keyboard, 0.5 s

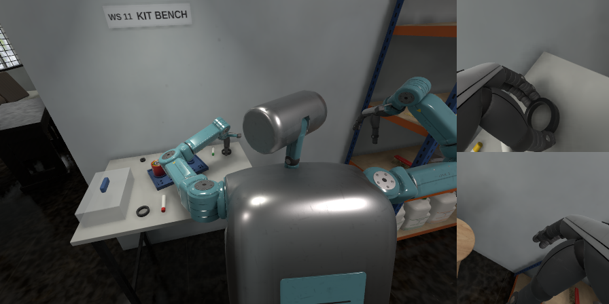R 528 393 722, 0 100 0, -6 0 100, 96, tips 15 -12 123, 21 106 124, 4 106 125. L -35 598 968, 0 100 0, -2 0 -100, 49, tips 15 -13 124, 24 -77 125, 6 -77 125. Base. Camera 616, -2 53 85, 100 4 0

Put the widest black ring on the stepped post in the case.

L> a1 r31 x15
